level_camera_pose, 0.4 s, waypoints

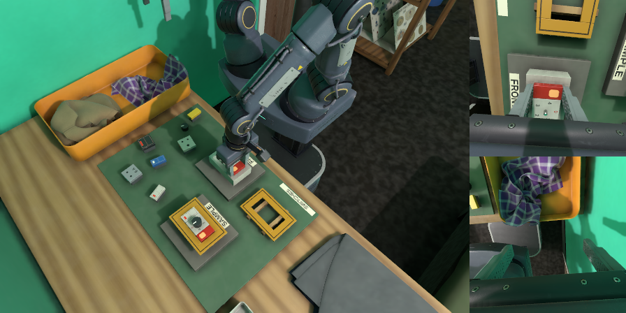R -249 595 961, 0 100 0, -67 0 74, 110. L 10 790 486, 0 100 0, -75 0 -66, 44. Base. Camera 866, 0 84 55, 100 0 0
R438649490500600500433500574110 L502698372500600500425500434044 B500500500

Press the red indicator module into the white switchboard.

L502698371500600500425500434058
